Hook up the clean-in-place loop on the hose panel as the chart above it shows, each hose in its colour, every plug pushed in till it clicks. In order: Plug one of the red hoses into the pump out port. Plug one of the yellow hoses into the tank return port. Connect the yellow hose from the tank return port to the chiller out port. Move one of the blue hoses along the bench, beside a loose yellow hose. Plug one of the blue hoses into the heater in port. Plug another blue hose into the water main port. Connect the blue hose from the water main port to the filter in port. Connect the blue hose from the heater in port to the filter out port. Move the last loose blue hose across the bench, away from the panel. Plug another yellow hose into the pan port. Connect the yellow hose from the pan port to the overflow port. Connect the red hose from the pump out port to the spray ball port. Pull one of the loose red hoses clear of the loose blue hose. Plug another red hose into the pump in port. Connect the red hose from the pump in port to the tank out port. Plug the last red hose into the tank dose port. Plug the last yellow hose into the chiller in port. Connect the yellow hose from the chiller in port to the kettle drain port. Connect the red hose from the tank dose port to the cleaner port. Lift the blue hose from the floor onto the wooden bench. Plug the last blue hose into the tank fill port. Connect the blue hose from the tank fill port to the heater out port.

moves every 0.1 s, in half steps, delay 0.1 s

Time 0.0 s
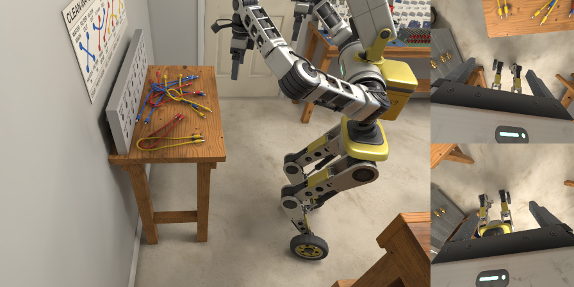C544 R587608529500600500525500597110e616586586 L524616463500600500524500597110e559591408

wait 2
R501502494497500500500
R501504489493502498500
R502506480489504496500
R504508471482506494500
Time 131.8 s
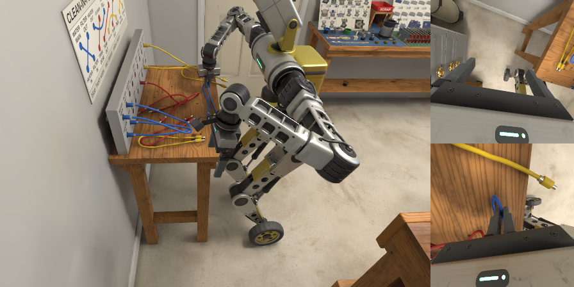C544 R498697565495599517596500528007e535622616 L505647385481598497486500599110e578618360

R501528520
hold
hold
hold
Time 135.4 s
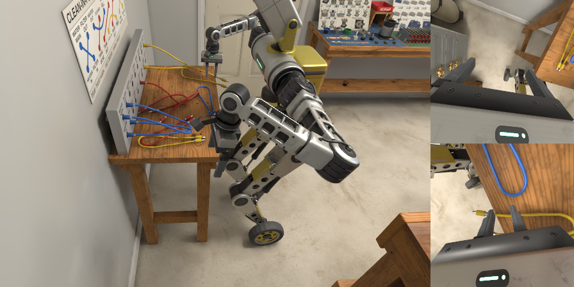C544 R504688577501598482400500495031e568624618 L505647385481598497486500599110e578618360

R524508504485432497500
R524508504485432494500
R525510505485434491500e481500502
R524510507487434490500e477506503
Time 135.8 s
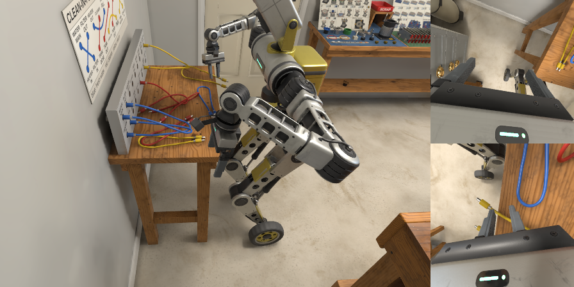C544 R509690578516596475415501447030e566623618 L505647385481598497486500599110e578618360

R523510509490432490505
R525508511490434490500
R525506511491440489497
R520506509494448489500
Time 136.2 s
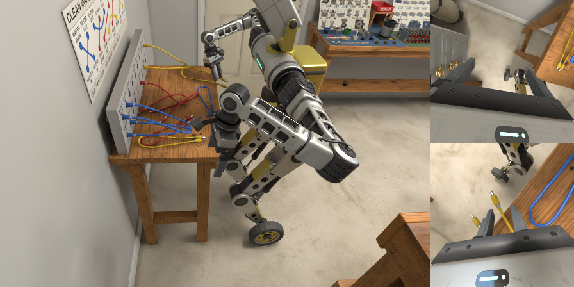C544 R515692580534592480449500414032e560622619 L505647385481598497486500599110e578618360

R511504507496468493500
hold
hold
hold
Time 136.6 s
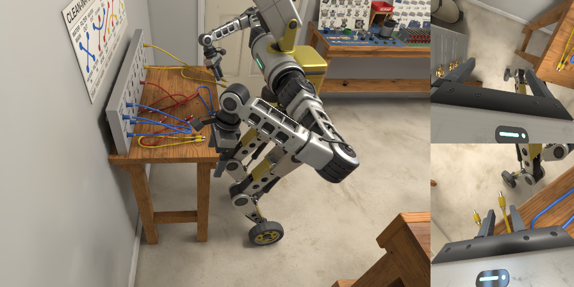C544 R516692581540590484462500408032e557622619 L505647385481598497486500599110e578618360

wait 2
R511522494501500502493
R520546489
R521552488
R516544492
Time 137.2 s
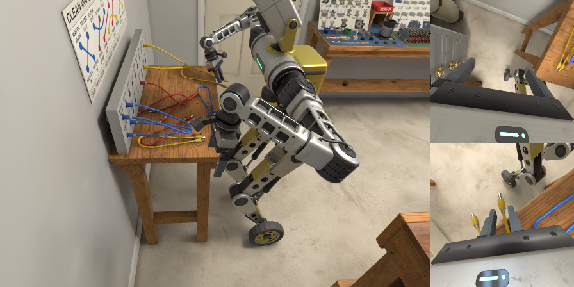C544 R519699579539591484462501408025e556622619 L505647385481598497486500599110e578618360

R509526495
hold
R500500500
R500500500500500500475
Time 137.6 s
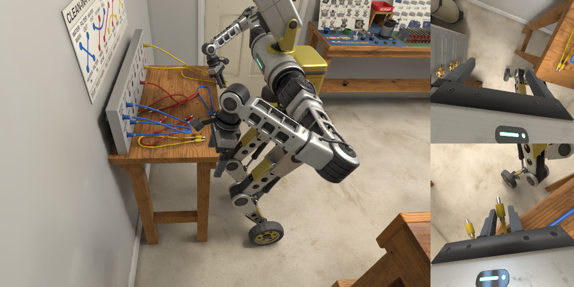C544 R520703578539591484462501408025e555621619 L505647385481598497486500599110e578618360

hold
hold
hold
hold
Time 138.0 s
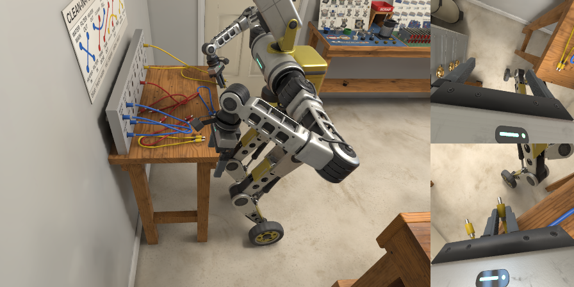C544 R520703578539591484462501408016e555621619 L505647385481598497486500599110e578618360

hold
R497470503
R493440504e524506498
R488436495499506498500
R482446478497518497500
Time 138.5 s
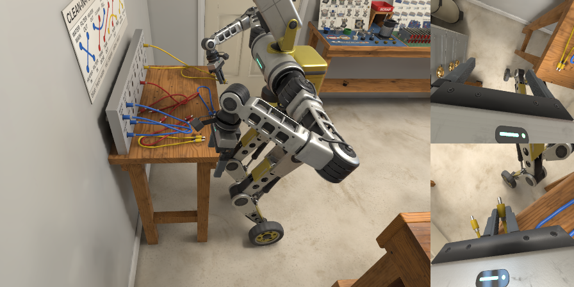C544 R519694578539591483460500408016e559622619 L505647385481598497486500599110e578618360

R471456452498536494500
R460462429496554493500
R455466423494564492500
R452468426492566494500
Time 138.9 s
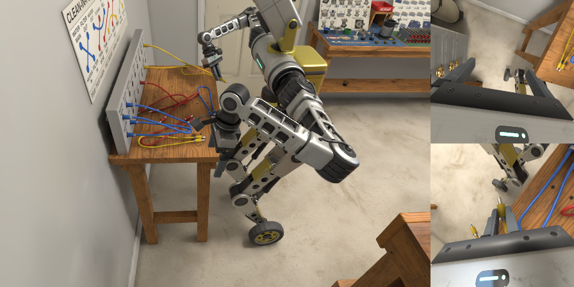C544 R511685565535588468430501428016e553622619 L505647385481598497486500599110e578618360

R444474438492568496500
R435480452493568498500
R423486470497568500500
R415490485498568501500
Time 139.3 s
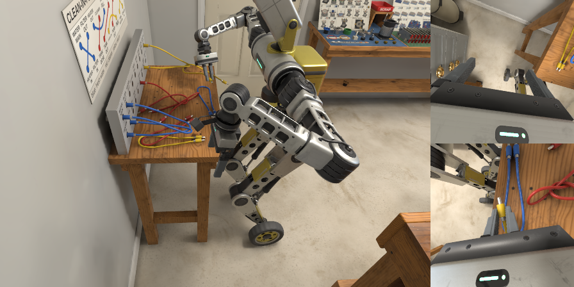C544 R497681555516586451404501471016e549622619 L505647385481598497486500599110e578618360

R414496493498568501500
R415496497498568501500
R415496497501568502500
R415494497501568502500
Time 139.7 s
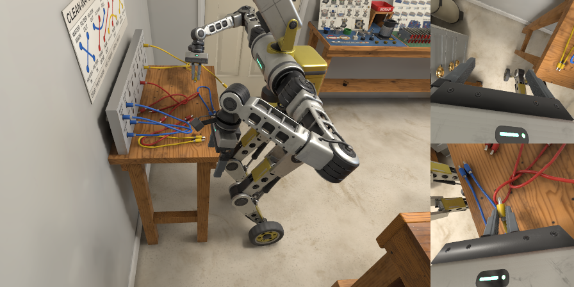C544 R478680554489586449402500521016e546621618 L505647385481598497486500599110e578618360

R414498503500568500500
R411502511500568500500
R407506525500568500500
R405508536501568502500
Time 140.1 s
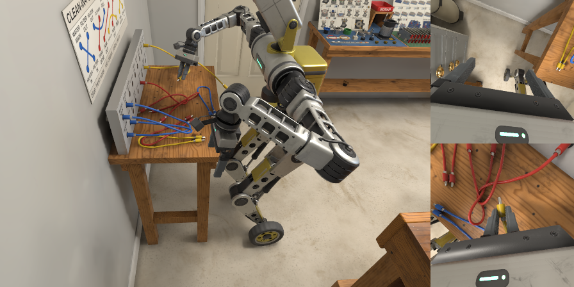C544 R459680556466586461424500565016e537621617 L505647385481598497486500599110e578618360

R407512545501570502500e453492487 Le501500502
R408516549500570500500
R404516553500568500500
R404520550500566500500
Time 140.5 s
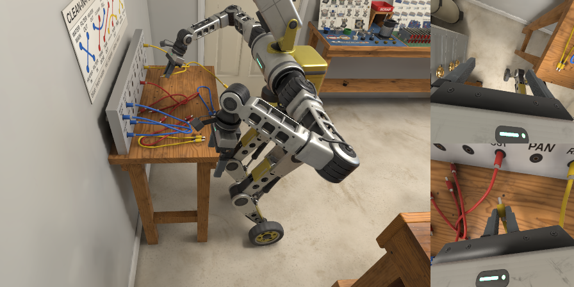C544 R439683566451586482466500594016e526620613 L505647385481598497486500599110e578618360

R416518540501552502500
R438516528503536500500
R461512516502520499500
R479506507
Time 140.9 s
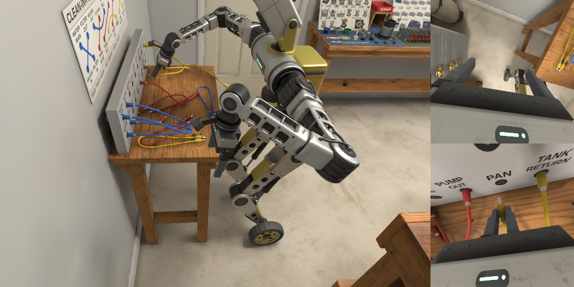C544 R425686572448586497493500600016e515620607 L505647385481598497486500599110e578618360

R490502503
R493500501
R494500499
R496500501
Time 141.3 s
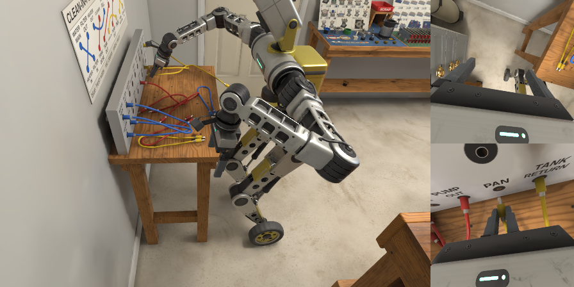C544 R423686573448586497494500600016e513620606 L505647385481598497486500599110e578618360

hold
hold
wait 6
R498500501
R493502504
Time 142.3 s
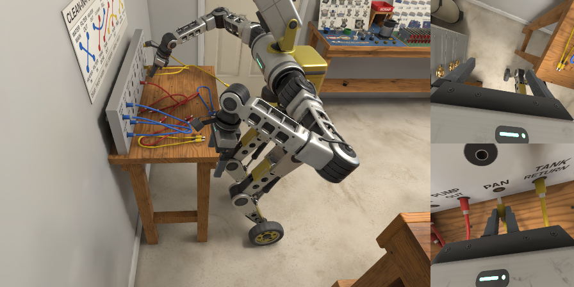C544 R422686573448586497494500600016e513620606 L505647385481598497486500599110e578618360

R487502503500500503500
R486502501
R488500502
R489498499
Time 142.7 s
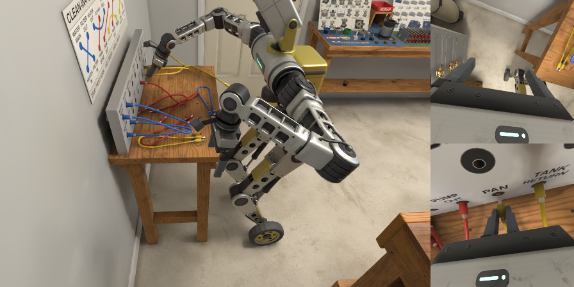C544 R420687574447585497494500600016e512621605 L505647385481598497486500599110e578618360

R489498499
R486500499
R485502497
R483502498
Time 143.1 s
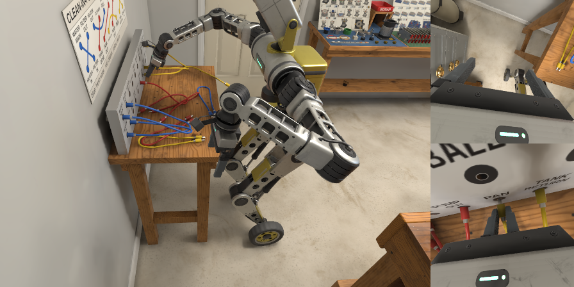C544 R417687573447585497494500600016e510621603 L505647385481598497486500599110e578618360

R482500500
R482502500
R482502500e487496490
Re488494492
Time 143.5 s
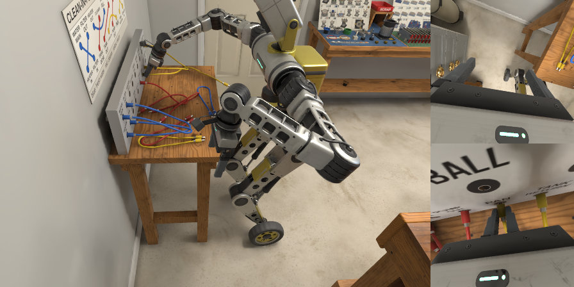C544 R415687573448585497494500600016e507621602 L505647385481598497486500599110e578618360

hold
R490502500
hold
hold
R497502500
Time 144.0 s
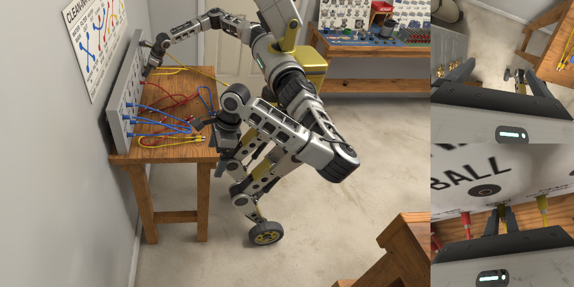C544 R415687573448585497494500600016e507620601 L505647385481598497486500599110e578618360

R503502500
hold
R503502500
hold
hold
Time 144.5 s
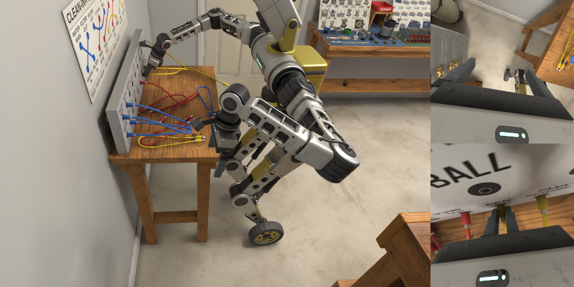C544 R415687573447585497494500600016e508620602 L505647385481598497486500599110e578618360

R503502500499500498515
hold
R500500500
hold
R508486501500498500500
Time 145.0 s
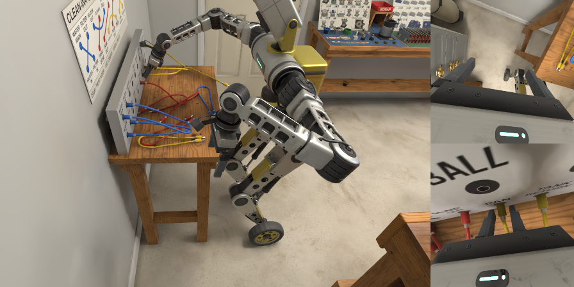C544 R415687573448585497494500600031e508620602 L505647385481598497486500599110e578618360

R526464507502494499500
R549460509502480499500
R569474505500458497500
R580490506501442494500
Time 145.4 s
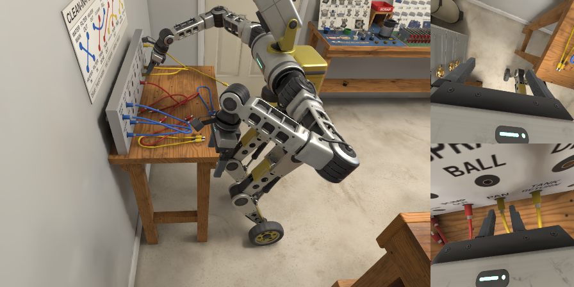C544 R423681574449586492483500599031e517619609 L505647385481598497486500599110e578618360

R582498508502436493500
R580502506502434493500
R578506506502434493500
R577506509504434492500
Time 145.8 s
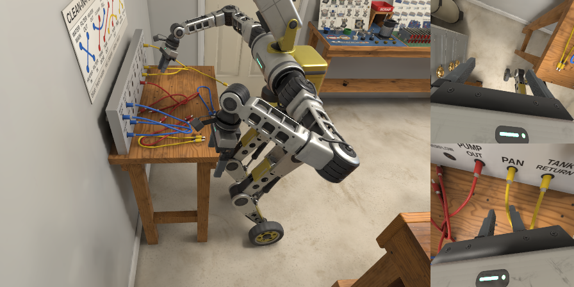C544 R440680576462588472440500580031e530620614 L505647385481598497486500599110e578618360

R579506511505434493500
R581506511505434496500
R581506511505434496500
R580506512506434498500
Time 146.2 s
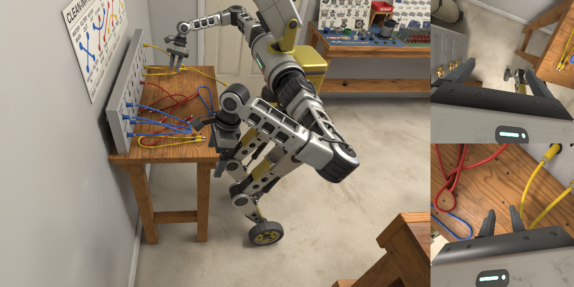C544 R457681578482590461410500543031e537621617 L505647385481598497486500599110e578618360

R580506512506432498500
R580506515506434498500
R581506516507434499500
R581506516508434501500
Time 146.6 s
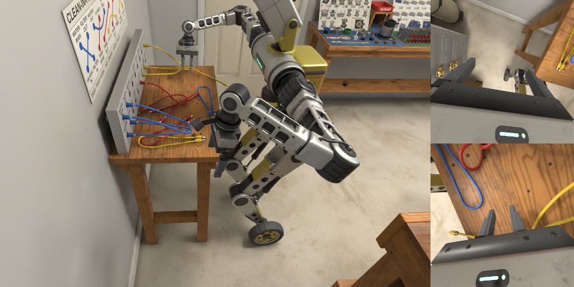C544 R474683581502592461400500495031e544621618 L505647385481598497486500599110e578618360

R580508515507434502500e535508505 Le498500501
R578506516506434501500
R578502519505434503500
R579504521505434503500
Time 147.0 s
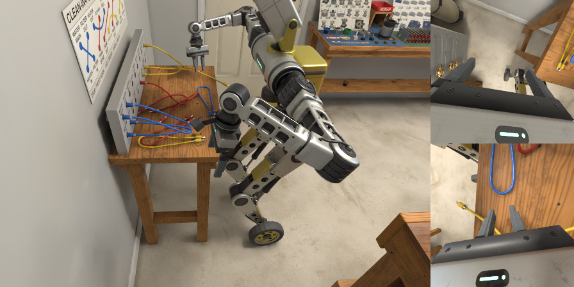C544 R492684584518594471415500448031e552622619 L505647385481598497486500599110e578618360

R578506519505436503500
R576508520504436505504
R573508523504434505500e560506495
R566504521502440506500e558506491
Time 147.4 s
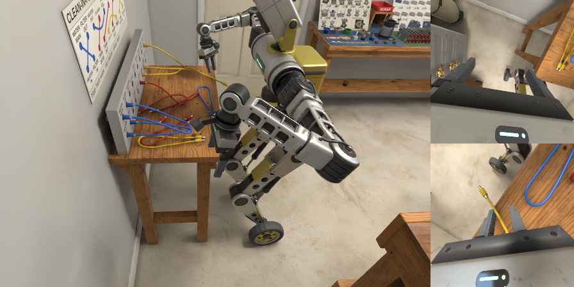C544 R509685588525596485449500414035e565622618 L505647385481598497486500599110e578618360

R552502517501448504497e552504491
R537500511501464502500
R517500504500484500500
R504500502
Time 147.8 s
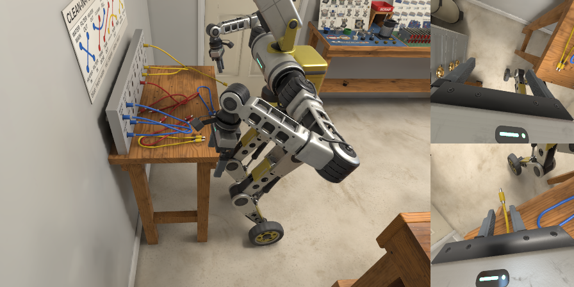C544 R519686591526597495480500402032e573622617 L505647385481598497486500599110e578618360

hold
hold
hold
hold
R506530498500500500494
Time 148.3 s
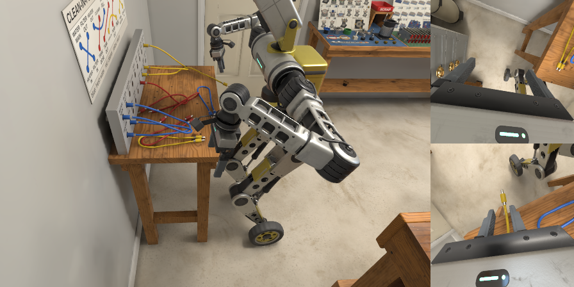C544 R519685592526596495480500402032e573622617 L505647385481598497486500599110e578618360

R512560495
R515574493500502497500
R515576493
R516570494e483504501
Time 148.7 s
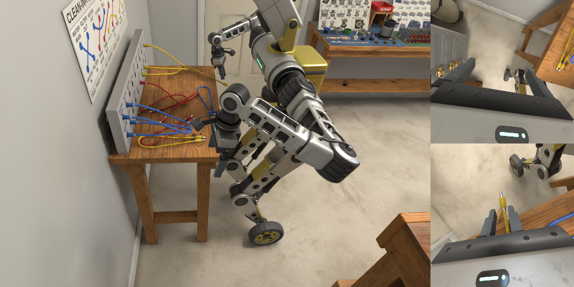C544 R522700590527596495479501402026e569621617 L505647385481598497486500599110e578618360

R515554496
R509530498
hold
hold
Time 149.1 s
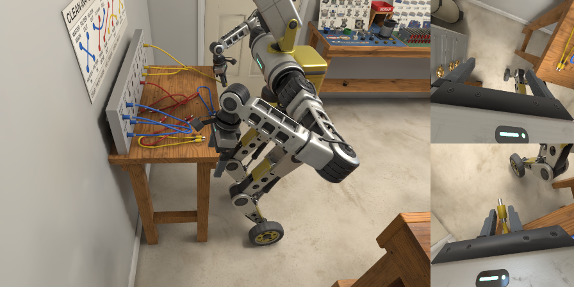C544 R524708590527596495479500402026e568622618 L505647385481598497486500599110e578618360

R500498500500500500474
hold
hold
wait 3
R497470500
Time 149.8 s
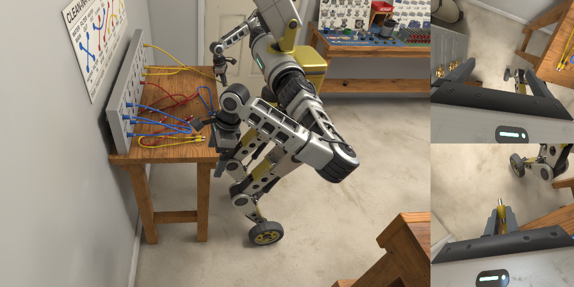C544 R524708590527596495479500402016e568622618 L505647385481598497486500599110e578618360

R493440498
R491432492499504498500
R487438485498512494500e503508500
R478450461495532488500
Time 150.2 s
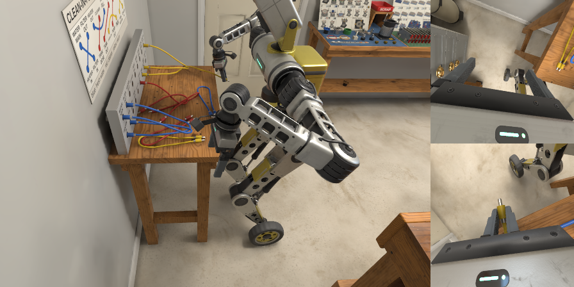C544 R522696589528596494477500403016e571622617 L505647385481598497486500599110e578618360

R469462434494550484500
R465470423492558481500
R465474420489562483500
R465474420487564485500
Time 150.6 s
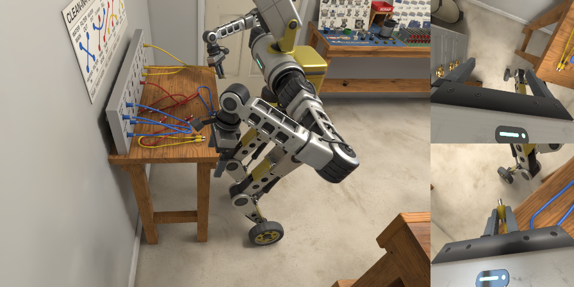C544 R516688575534592478444500417016e559622619 L505647385481598497486500599110e578618360

R459472422486566486500
R446474428487566490500
R434478435488566495500
R422486445493568498500
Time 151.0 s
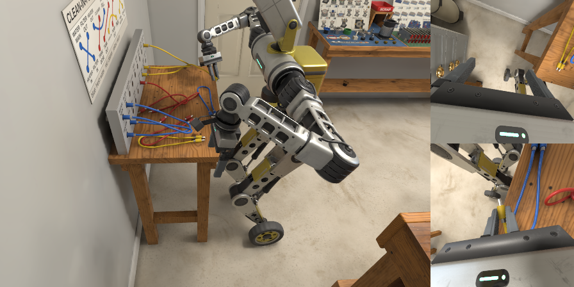C544 R505683559525586455412501453016e553622619 L505647385481598497486500599110e578618360

R412492453497568500500
R412494456498568501500
R413492457500568503500
R413494457501570502500
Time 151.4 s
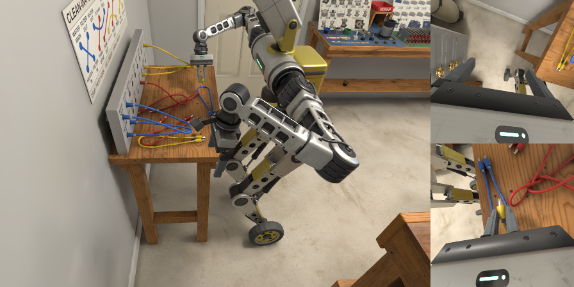C544 R487680549501584446400501501016e545621618 L505647385481598497486500599110e578618360

R412496459501570502500
R411498464501568502500
R412496469500568503500e432490481 Le502500499
R410498473500568503500
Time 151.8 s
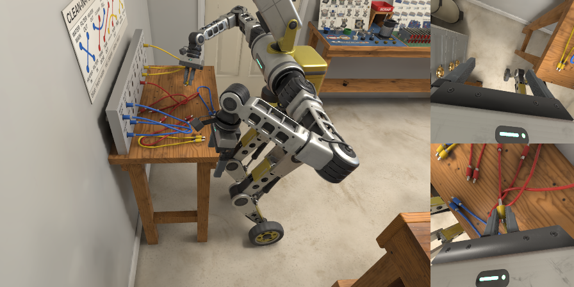C544 R469680540475585453413501550016e531620615 L505647385481598497486500599110e578618360

R407500478501568502500
R405510485501568502500
R403516489501568502500
R404522491501568502500
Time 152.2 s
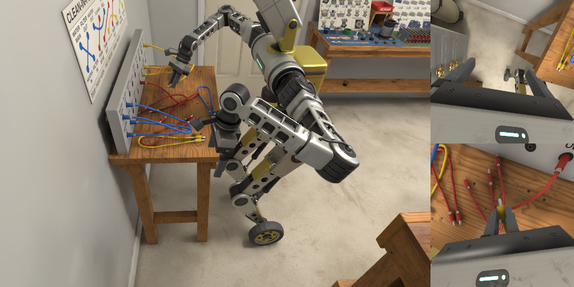C544 R449681536455585471448501585016e514619606 L505647385481598497486500599110e578618360

R409522490501566502500
R421524492503554503500e432506437
R438522497503538503500e450502448
R460514499501520502500e472502469
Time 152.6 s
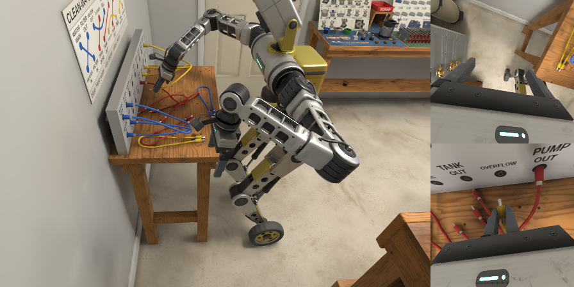C544 R431686534447585493488500599016e499620593 L505647385481598497486500599110e578618360

R476504499e487502485
R486500499e495502494
R492500499
R493500501
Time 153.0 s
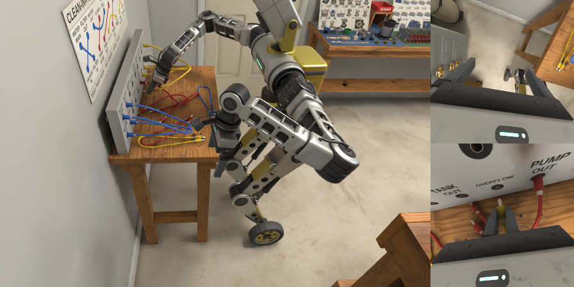C544 R426687534447585496493500600016e497621591 L505647385481598497486500599110e578619360

R493498501
hold
hold
hold
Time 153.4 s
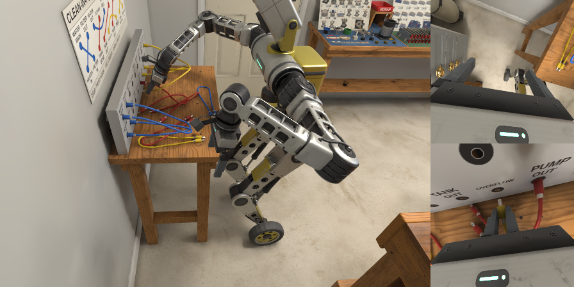C544 R425687534447585496493500600016e497621591 L505647385481598497486500599110e578619360

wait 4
R486504499501502504500
R476506499501502507500
R479506497
R487502497
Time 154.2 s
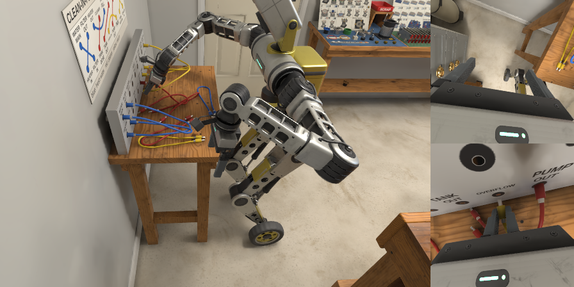C544 R422688533444583497494500600016e495621589 L505647385481598497486500599110e578619360

R490500498498500501500
R490500498
R489500499
R484500500
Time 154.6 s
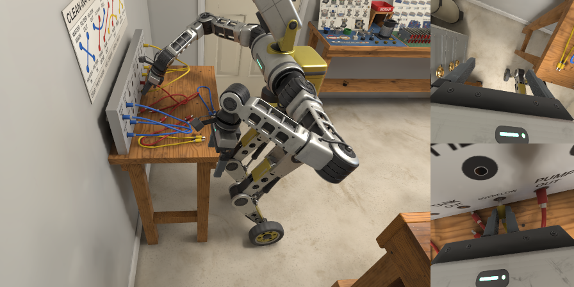C544 R420688533444583496494500600016e495622588 L505647385481598497486500599110e578619360

R480500498
R481502495
R482502497
R479502497
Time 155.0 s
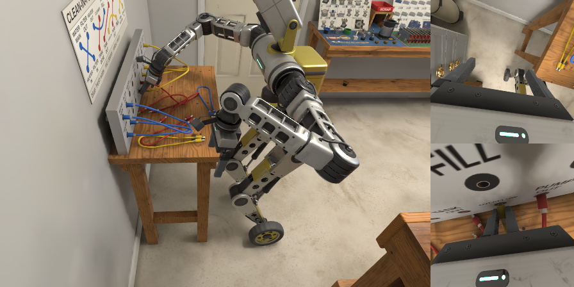C544 R417687533444583497494500600016e494622587 L505647385481598497486500599110e578619360

hold
hold
R497500497
R504500499
